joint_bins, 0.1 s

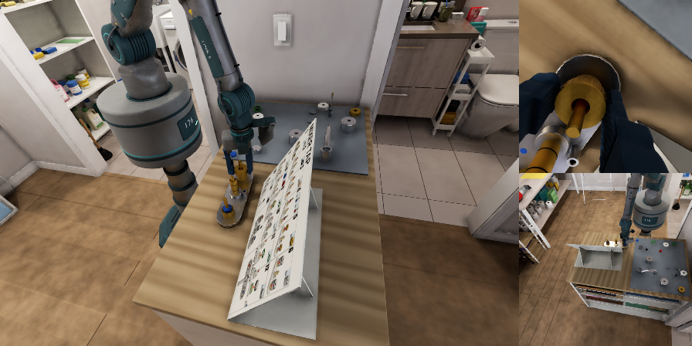R joints 25 45 116 0 18 47, 465 -202 50, 1 0 -100, 95 31 1, 43. Torso joints 305. Base. Camera 694 -761 615, -23 68 -70, 97 25 -8

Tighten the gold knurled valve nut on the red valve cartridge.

129 128 129 126 128 158 95 128 128 128 128
